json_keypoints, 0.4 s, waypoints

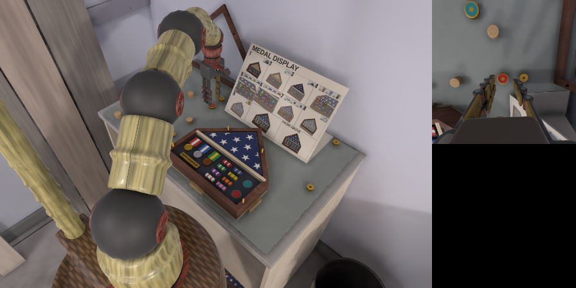R 711 405 69, 1 0 -100, 100 -8 1, 43. Base. Camera -61 -282 909, 51 44 -74, 65 -76 0
{"arm": {"points": [710.6, 404.4, 188.6, 679.8, 407.1, 68.4, 742.8, 402.2, 68.8]}, "base": [0.0, 0.0, 0.000]}

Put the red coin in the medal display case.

{"arm": {"points": [708.0, 406.2, 159.1, 677.2, 409.1, 38.9, 740.2, 404.1, 39.3]}, "base": [0.0, -0.1, 0.000]}
